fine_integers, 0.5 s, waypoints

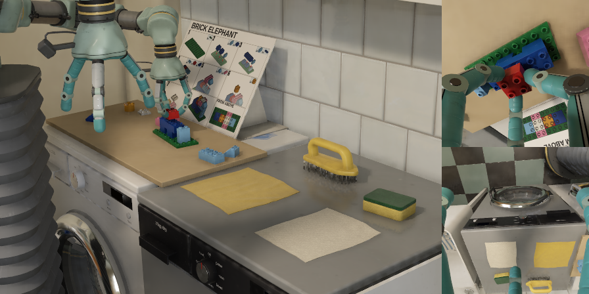R 400 -377 318, 0 0 -100, 0 100 0, 142, tips 0 -82 147, 71 41 147, -71 41 147. L 481 358 91, 3 -5 -100, -44 89 -6, 28, tips 0 19 144, 20 -11 145, -21 -11 146. Base. Camera 554 -1562 664, 3 94 -34, 100 -4 -3
40036,-37666,31798,-18,-31411,-29,14210,0,-8183,14668,7073,4073,14674,-7075,4073,14674,48150,35796,9127,-7096,30368,-889,2794,0,1942,14435,2034,-1093,14544,-2064,-1101,14565,0,0,0

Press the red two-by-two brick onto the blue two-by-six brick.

40078,-37629,31797,-18,-31421,-24,14210,0,-8180,14669,7073,4070,14675,-7073,4070,14675,48119,35830,8261,-7109,30361,-889,1309,0,736,13832,-1168,-93,12640,1015,39,12667,24,-41,-11
